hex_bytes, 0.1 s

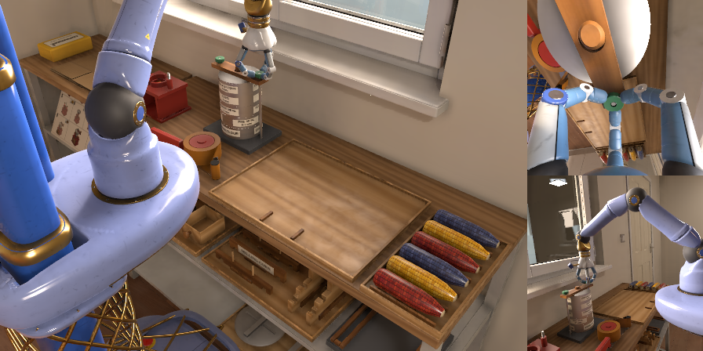R -20 629 1326, 1 100 0, 100 -1 4, 22, tips 0 -21 131, 16 8 131, -16 9 131. Base. Camera 1591, -1 59 81, 100 2 0

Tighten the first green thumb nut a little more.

8007FD7FA7FE800792F138007D381A8398148207CC83982D800800800
